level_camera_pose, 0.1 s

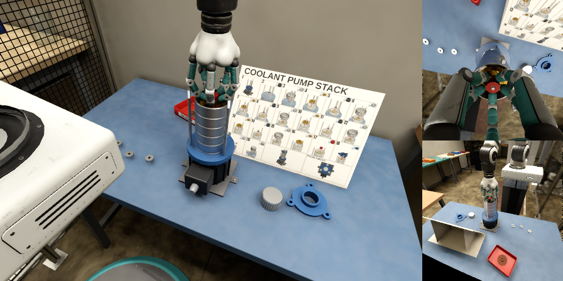R 14 291 478, 0 100 0, 47 0 -88, 30, tips 0 -23 146, 22 -7 146, 14 18 146, -14 19 146, -22 -7 146. Base. Camera 584, 2 68 73, 100 -3 0
R504573369500600500547500412030t500500500i500500500m500500500r500500500l500500500 B500500500

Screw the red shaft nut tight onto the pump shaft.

R504573369500600500581500441030r500501500
